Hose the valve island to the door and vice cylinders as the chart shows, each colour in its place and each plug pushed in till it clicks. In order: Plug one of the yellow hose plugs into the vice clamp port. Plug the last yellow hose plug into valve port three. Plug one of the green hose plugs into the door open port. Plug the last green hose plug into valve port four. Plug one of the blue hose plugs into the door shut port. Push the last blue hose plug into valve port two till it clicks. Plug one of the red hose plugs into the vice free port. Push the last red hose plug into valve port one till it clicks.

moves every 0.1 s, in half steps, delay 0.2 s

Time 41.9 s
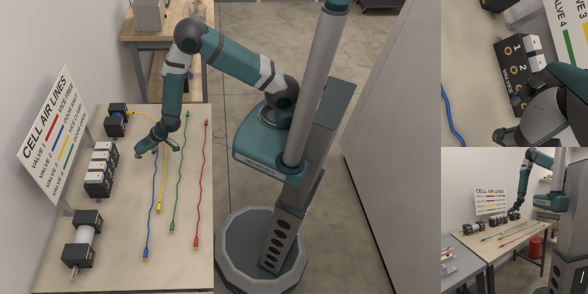C549 R420748451488594532408501462026t515519625i516575625m506544574e475612448

R519502449472524501500
R519504449472524499500
R520508448472522499500
R520510448472522499500
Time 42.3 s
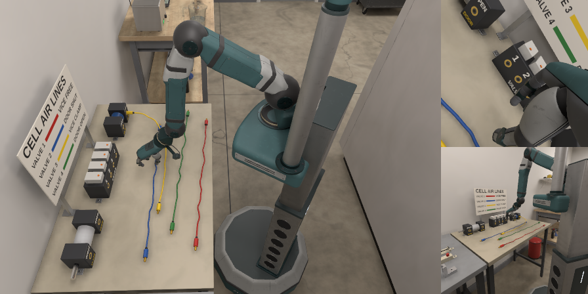C549 R425749440491599513402494480026t515519625i516575625m506544574e475612444

R521512449472524499500
R521516449470524497500
R520520448470522497500
R521526446470522497500
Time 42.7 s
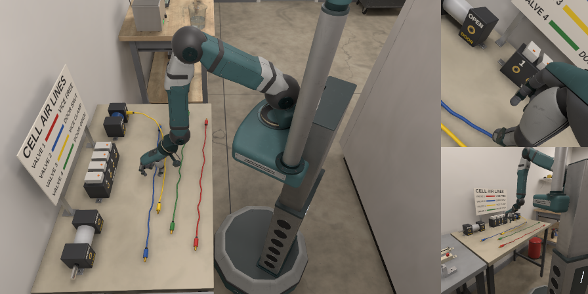C549 R429751428493599492400493498026t515518625i516575625m506544574e474614438

R523540448471522496500
R520550451473520494500
R512550465481514497500
R508542483490506499500
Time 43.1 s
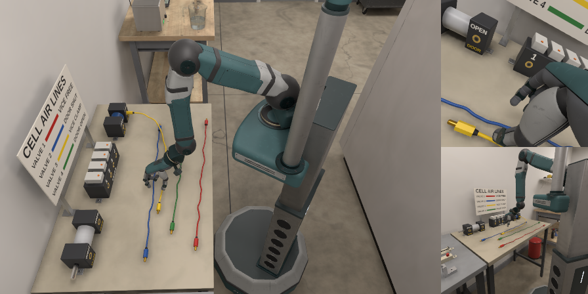C549 R434757417493596472401498516026t515518625i516575625m506544574e471620431

R504524496
hold
R500500500
hold
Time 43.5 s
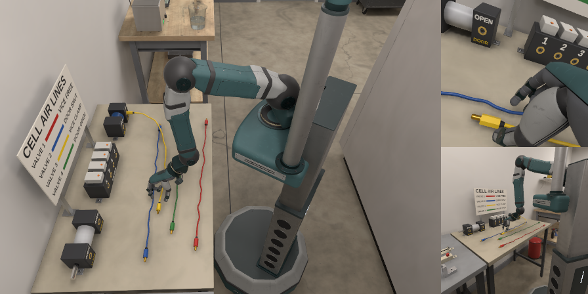C549 R436766412493593464403501523026t515518625i516575625m506544574e468629427

R500502500t500507500i500496500
R500512494500498500500
R498524487500496500500i500496500
R495530488t500506500i500496500
R497530492500498500500t500505500i500496500
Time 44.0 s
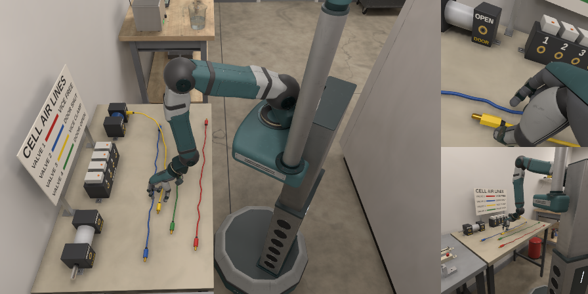C549 R436767411493593464403501522020t515523625i516572625m506544574e468631427

R500522497t500505500i500496500
R501516499t499505500i499496500
R500508500t499505500i499496500
Rt500505500i500496500
